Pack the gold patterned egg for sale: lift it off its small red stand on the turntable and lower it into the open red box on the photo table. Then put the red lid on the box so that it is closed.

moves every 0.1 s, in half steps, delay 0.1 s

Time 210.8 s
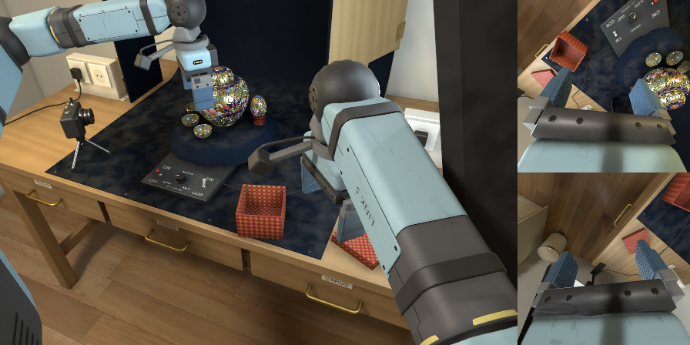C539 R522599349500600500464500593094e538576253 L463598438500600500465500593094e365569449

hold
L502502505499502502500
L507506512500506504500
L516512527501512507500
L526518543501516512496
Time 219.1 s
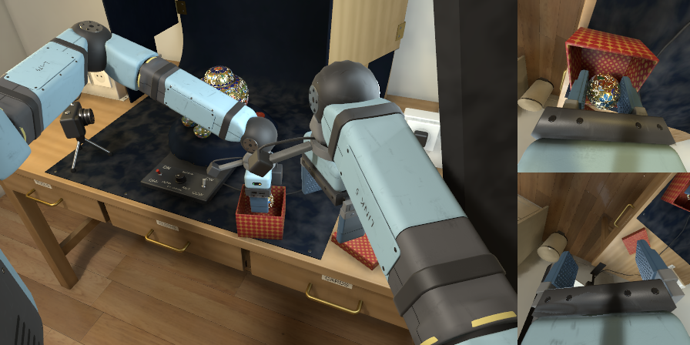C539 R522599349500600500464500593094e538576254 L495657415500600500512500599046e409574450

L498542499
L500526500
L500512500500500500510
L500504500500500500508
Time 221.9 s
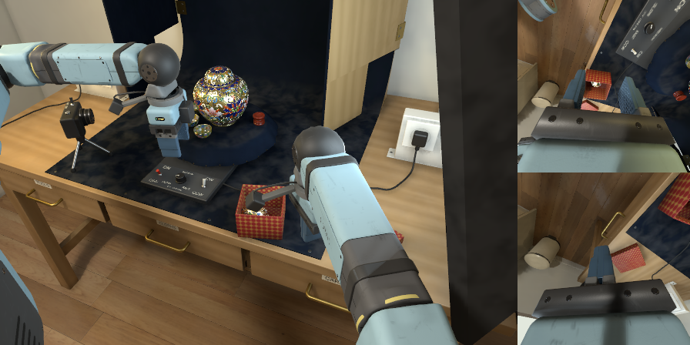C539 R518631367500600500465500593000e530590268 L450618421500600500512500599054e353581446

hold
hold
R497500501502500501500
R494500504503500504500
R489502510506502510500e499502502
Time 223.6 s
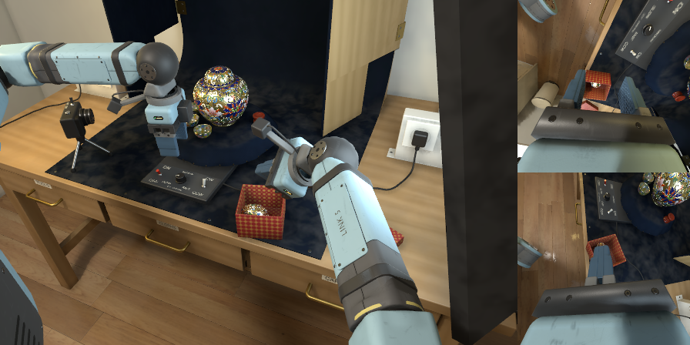C539 R497617399439551560542457580000e527596271 L450618421500600500512500599054e353581446

R567438568516564583500e492522503
R589450560511568585500e491524505
R607470549505568587500e490522506
R621494535501568587500e489524504
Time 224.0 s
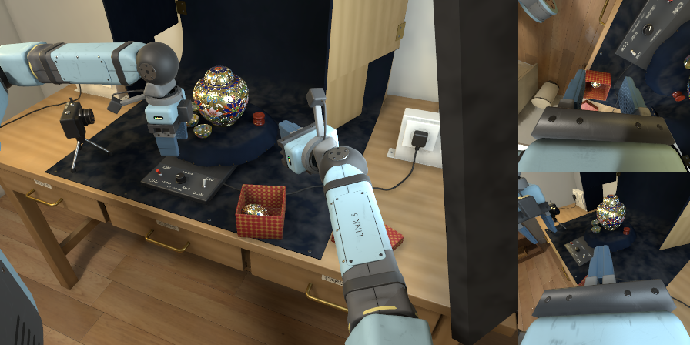C539 R510603414457508590590494543000e525601273 L450618421500600500512500599054e353581446

R625520522494568586500
R623544508490566586500
R614566494485564582500e488520506
R599582483483560578500e488518506
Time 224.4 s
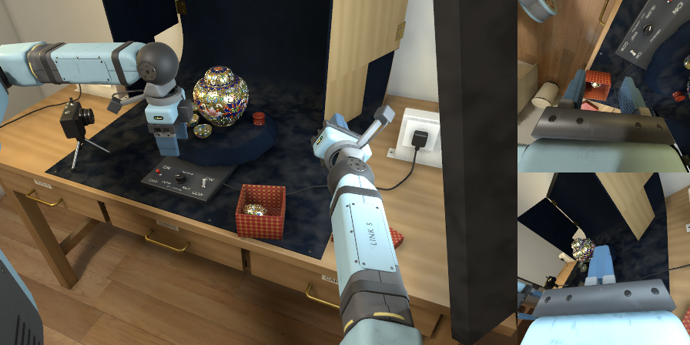C539 R537607420506500600583555495000e522605274 L450618421500600500512500599054e353581446

R579594473480556575500e488518506
R560600467479550572500e490518506
R542598463478544565500
R525592461477540558500
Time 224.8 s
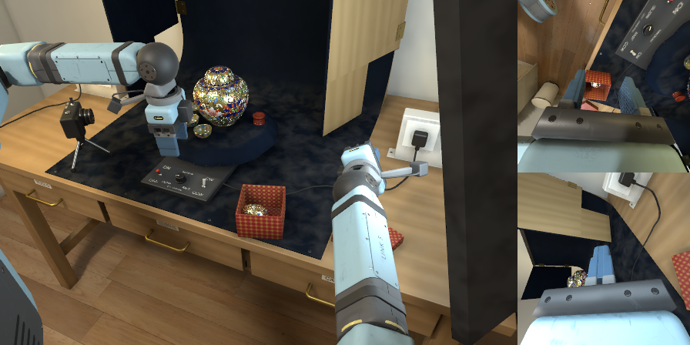C539 R555626415539528588530586459000e520609276 L450618421500600500512500599054e353580446

R511582463480534552500e491510505
R501570465480528546500e494506504
R494560471482522538500e494504504
R491546478486516529500e496504505
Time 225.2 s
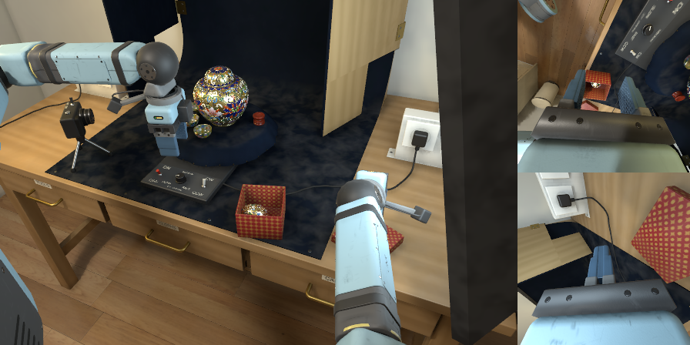C539 R558645407542558570483581444000e518612277 L450618421500600500512500599054e353580446

R493534481490512522500e496504503
R495522487493508514500
hold
R498502499
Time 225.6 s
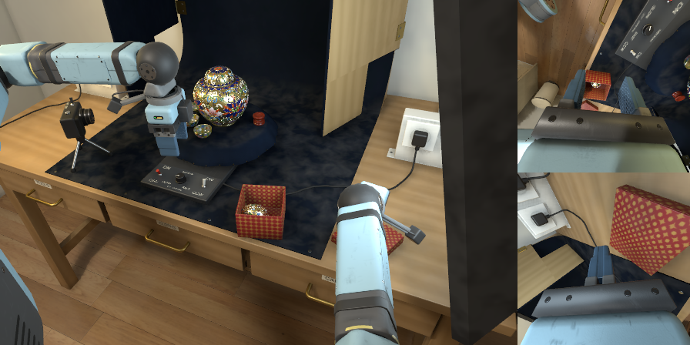C539 R557653402537570561463571440000e517613277 L450618421500600500512500599054e353580446

hold
hold
hold
R502508501499500502500
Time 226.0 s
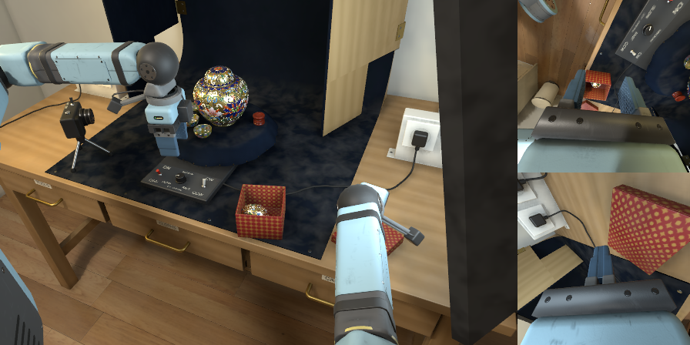C539 R557653402537570560463571440000e517613277 L450618421500600500512500599054e353580446

R502522501
R499538502
R502546501
R502540501
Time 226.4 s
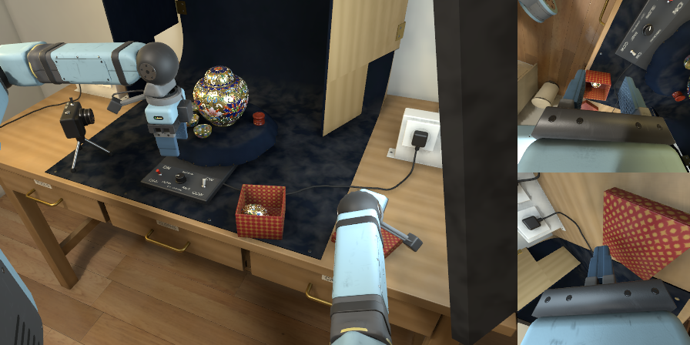C539 R557659403537571560463571440000e516615278 L450618421500600500512500599054e353580446

R500530500
R500526500
R500526500
R499520497
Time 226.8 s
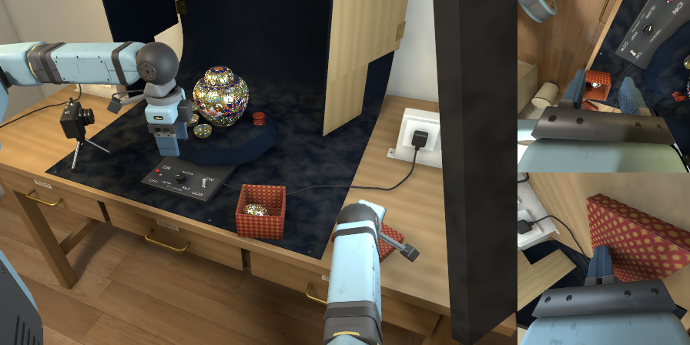C539 R557666403537571560463571440000e513618280 L450618421500600500512500599054e353580446

R498514495
R493512483497498501500
R485510466497496501500
R478508449497492501500
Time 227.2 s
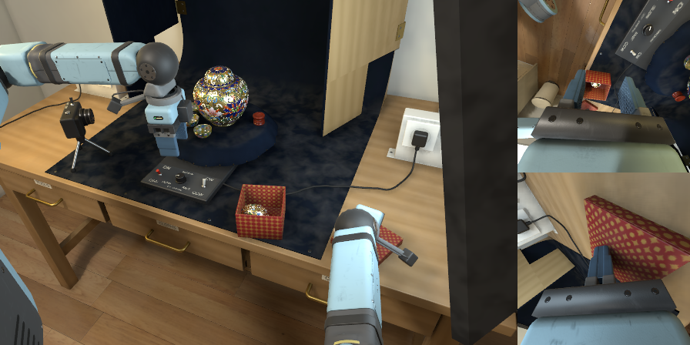C539 R556667400537570561464571440000e514619278 L450618421500600500512500599054e353580446

R475506441499490502500e545518424
R475506441499492502500
R478506449497492501500
R484506468
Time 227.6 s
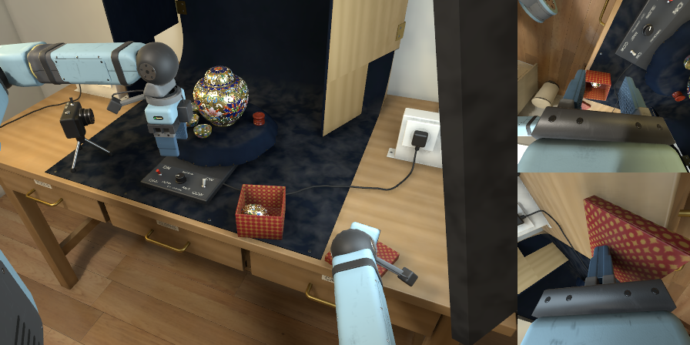C539 R550667388533570563468571438000e523623262 L450618421500600500512500599054e353581446

R493504486499498502500
R495492493504500497500
R494480490510504494510
R484476479517508488507
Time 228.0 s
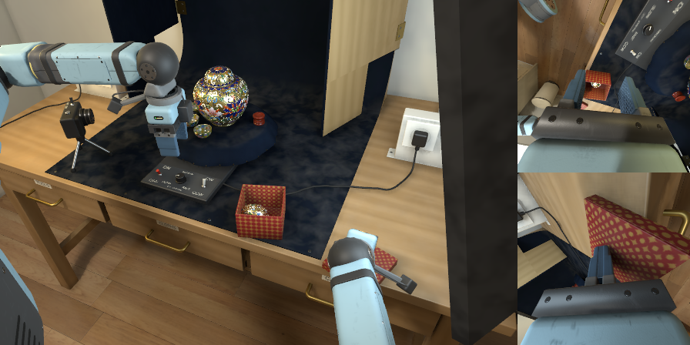C539 R548666385533569565469573439000e525625256 L450618421500600500512500599054e353581446

R472482467524510483509
R465494457527512480500
R462502453529514481509
R461504452530514479500
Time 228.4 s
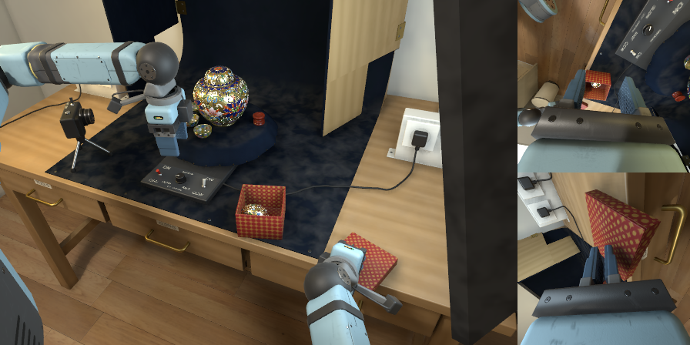C539 R542663377547551572475586455013e524634245 L450618421500600500512500599054e353581446

R462506455530514479510
R472510467530512479500
R484516482530512479512
R493522492530514479500e435560493
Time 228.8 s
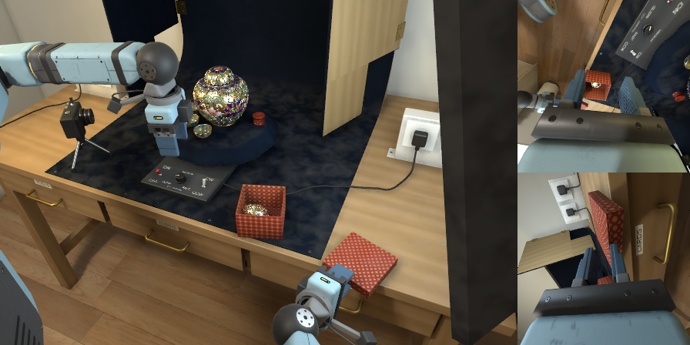C539 R535665369560526576486597478032e514652234 L450618421500600500512500599054e353581446

R497522496530514479505
R498520499524510483500
R498516499514506489500
R500510500507504495500
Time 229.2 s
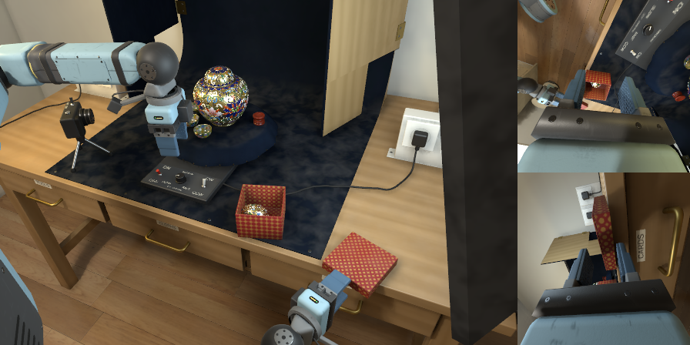C539 R535669368568503573498600498040e501662234 L450618421500600500512500599054e353580446

R500506500
hold
hold
hold
R504500506
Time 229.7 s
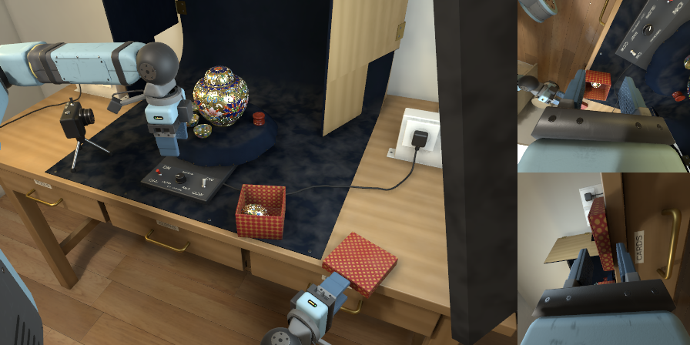C539 R535670368569501572500600500040e499664235 L450618421500600500512500599054e353580446

R510500511500500500497
R513500515
R515500516
R512500512
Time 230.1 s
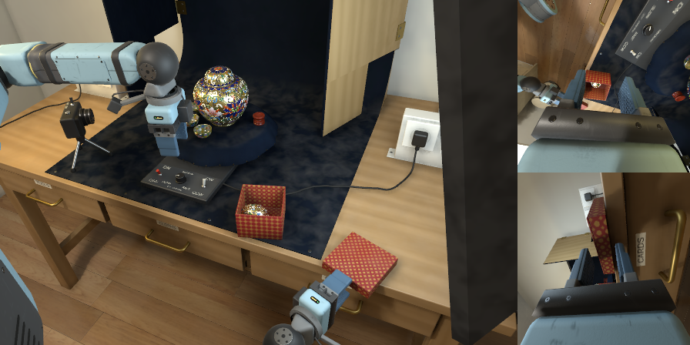C539 R536670370569500572500600500037e500663237 L450618421500600500512500599054e353580446

R507500508
R503500504
hold
R500498500500500500474
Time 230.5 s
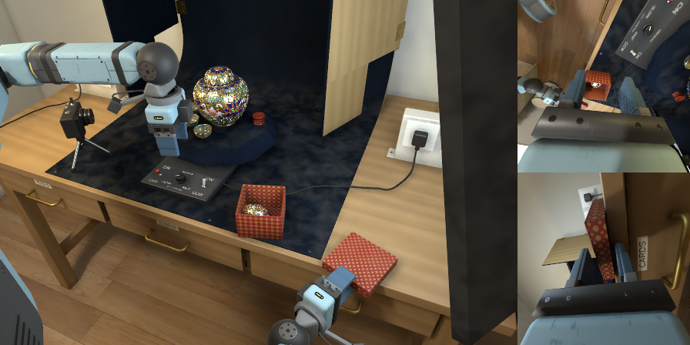C539 R538670372569501572500600500037e500662239 L450618421500600500512500599054e353580446

hold
hold
hold
hold
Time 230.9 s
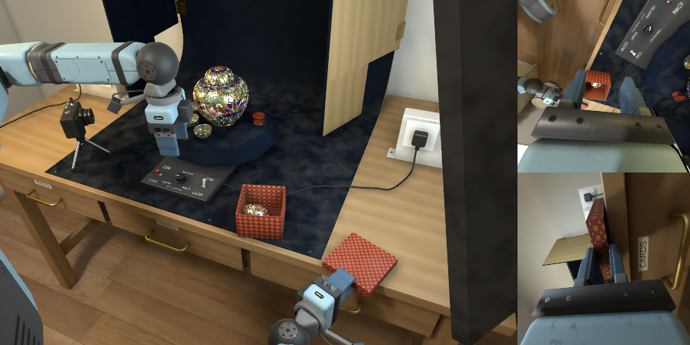C539 R538670372569501572500600500018e500662239 L450618421500600500512500599054e353580446

hold
hold
R501494503
R499484506500498500500
R491470514498496499500
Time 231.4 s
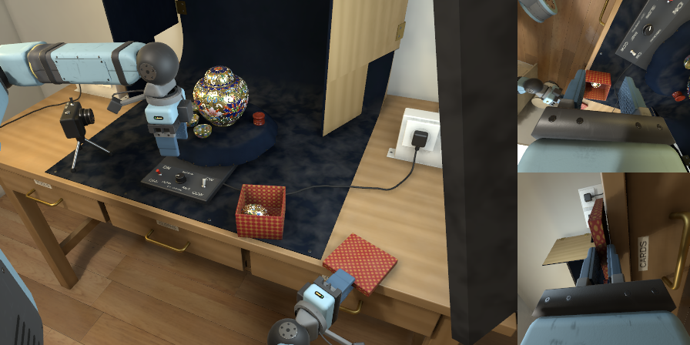C539 R538670372569501572500600500014e500662239 L450618421500600500512500599054e353580446

R481458522498492499500
R465444536496486500500
R453436546495480502500e530468525
R445432551493476501500e535460530
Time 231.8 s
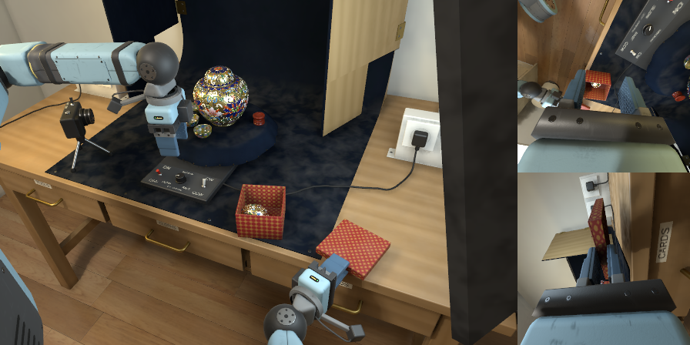C539 R534661377564502577500600497014e502659242 L450618421500600500512500599054e353580446

R437434554493474501500e535456534
R434442550493472501500e535452534
R436456545491470500500
R437470539491468500500
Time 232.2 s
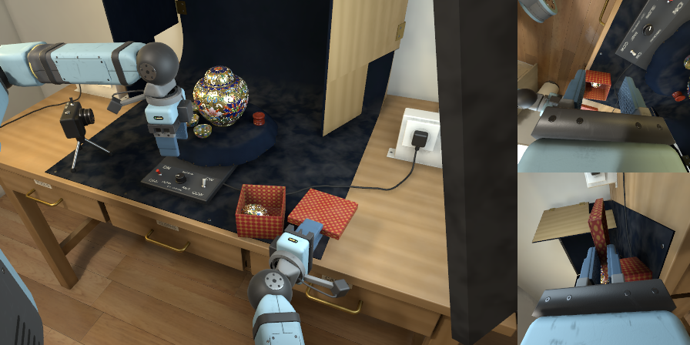C539 R520647389548507587500600492014e510650249 L450618421500600500512500599054e353581446

R436486532491468500500
R437496530491468500500
R436502532491470500500
R441506532493476501500
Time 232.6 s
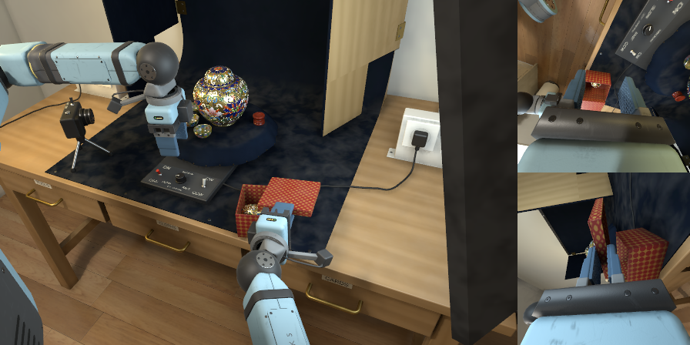C539 R506642396526513596503599486014e516640255 L450618421500600500512500599054e353580446

R450506530495484502500
R465504523496490500500
R474504517498494499500
R488504507
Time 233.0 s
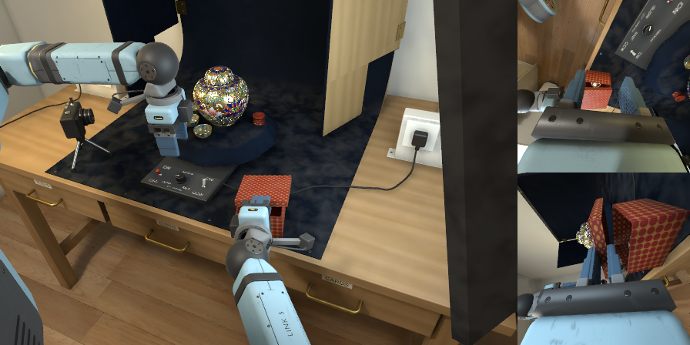C539 R495643403513518598505598482014e517634261 L450618421500600500512500599054e353580446

R495500502
hold
hold
hold
R501510503502500501500
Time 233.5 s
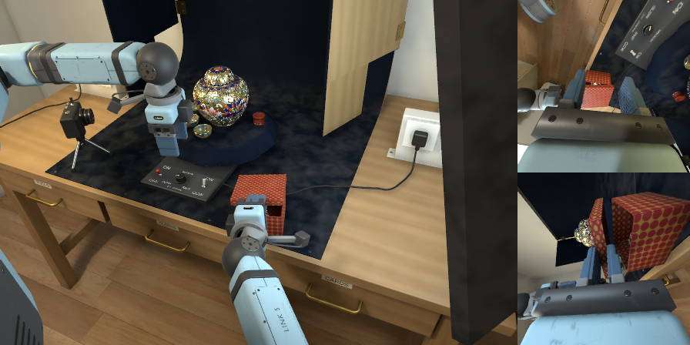C539 R493644404512518598505598482014e516634263 L450618421500600500512500599054e353580446

R501518503
R502518501503500499500
R503514499
R503512495
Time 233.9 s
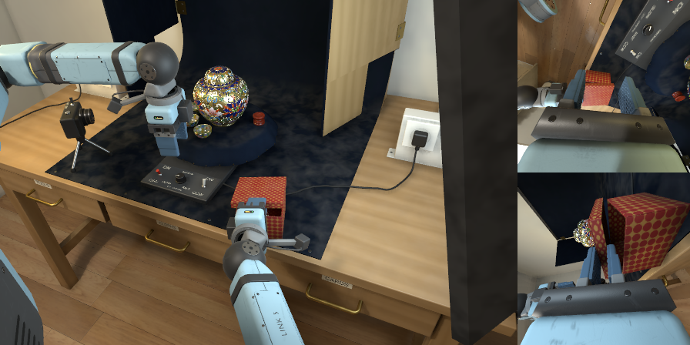C539 R493647404512516598505598483014e514637262 L450618421500600500512500599054e353580446

R503508493502500501500
R503508495507500503500
R500512496512502503500
R499516497513502504500
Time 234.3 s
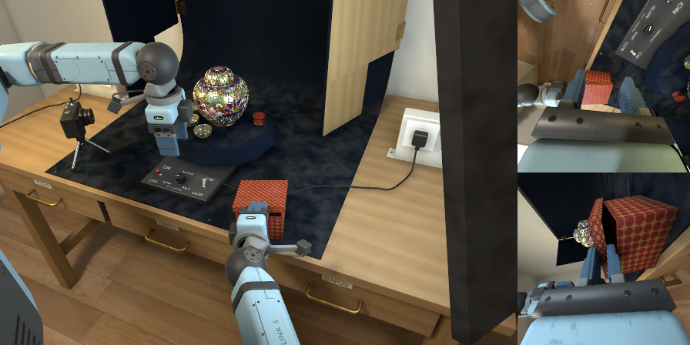C539 R494649403512514598504599485014e512641260 L450618421500600500512500599054e353580446

R499518497516500503500
R501520498516500503500
R501518498512500503500
R501512498508502502500
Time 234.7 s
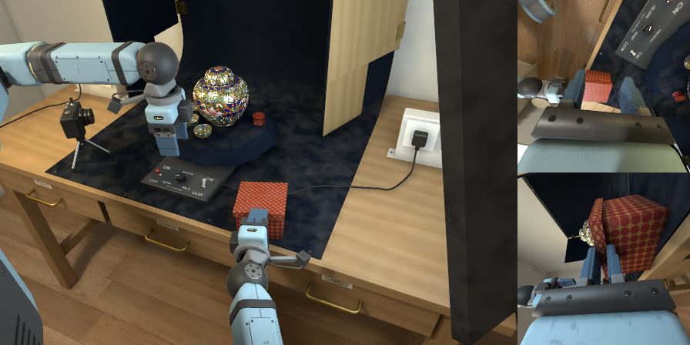C539 R494653402512504599501600496014e500654257 L450618421500600500512500599054e353580446

R501508498506502501500
R498504499
hold
hold
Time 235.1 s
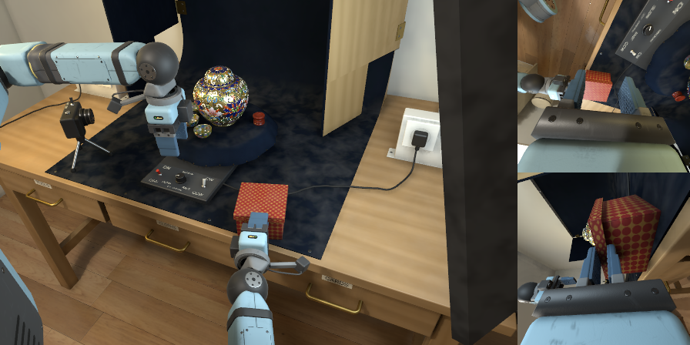C539 R494655402513499599500600501014e493660256 L450618421500600500512500599054e353580446

hold
R500500500500500500526
hold
hold
hold
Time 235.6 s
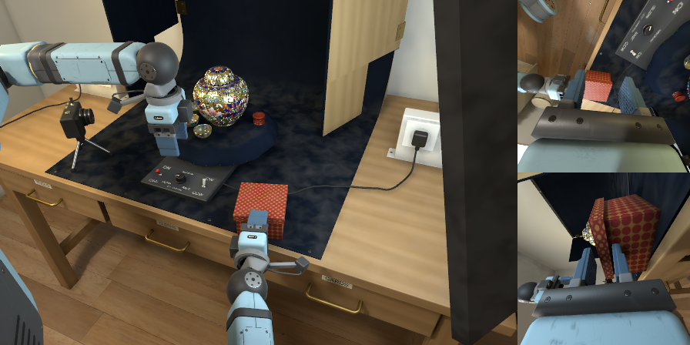C539 R494655402513499599500600501039e493660256 L450618421500600500512500599054e353580446

R499500497
R500500491
R499498479500500500503
R495494464
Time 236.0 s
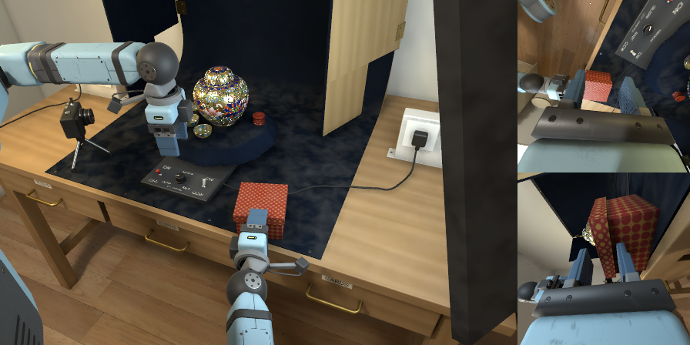C539 R494655401513499599500600501040e493660256 L450618421500600500512500599054e353580446

R494490453
R493484441e537496447
R493480441
R492480447
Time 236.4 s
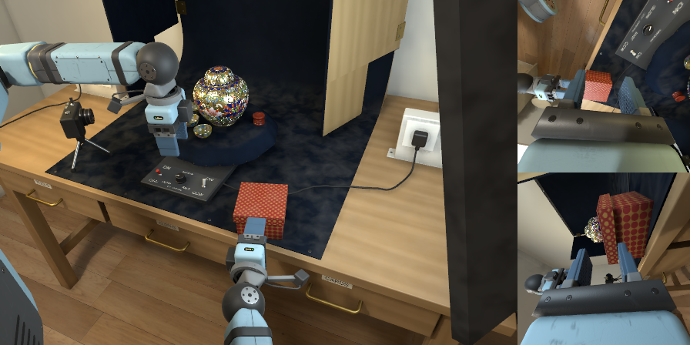C539 R492652391513499599500600501043e499660246 L450618421500600500512500599054e353580446

R495482460
R497488474
R499494488
R500498496
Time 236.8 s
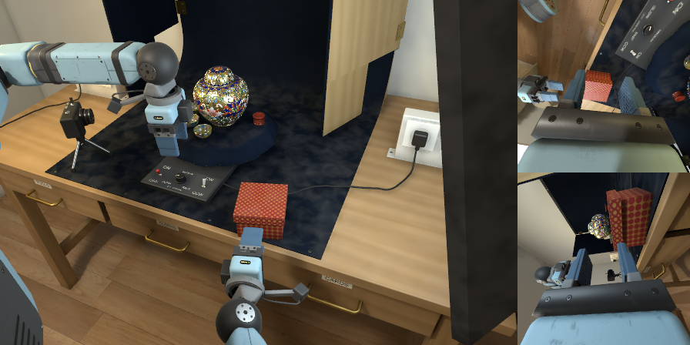C539 R491649382513499599500600501043e504659238 L450618421500600500512500599054e353580446

hold
hold
hold
hold
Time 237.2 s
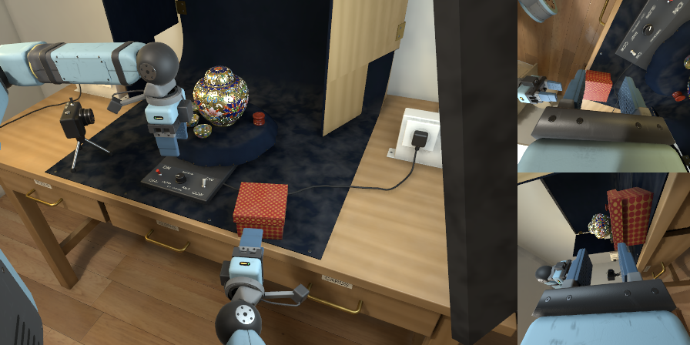C539 R491649381513499599500600501043e504659238 L450618421500600500512500599054e353580446

hold
hold
hold
hold
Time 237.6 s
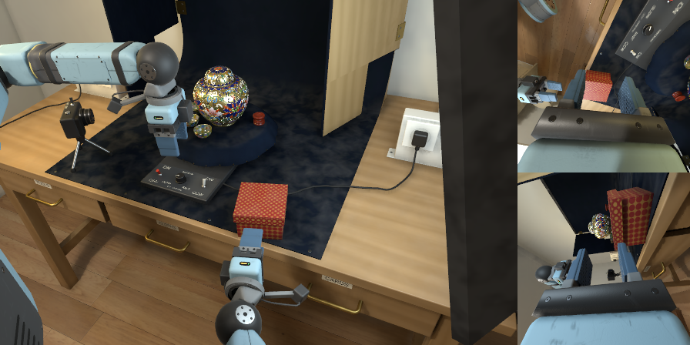C539 R491649381513499599500600501043e504659238 L450618421500600500512500599054e353580446

hold
hold
hold
hold
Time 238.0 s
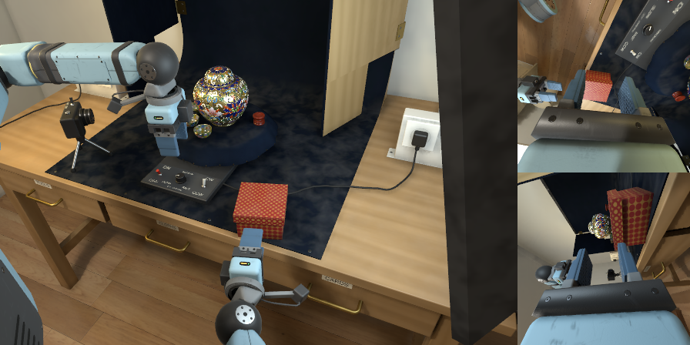C539 R491649381513499599500600501043e504659238 L450618421500600500512500599054e353580446

done
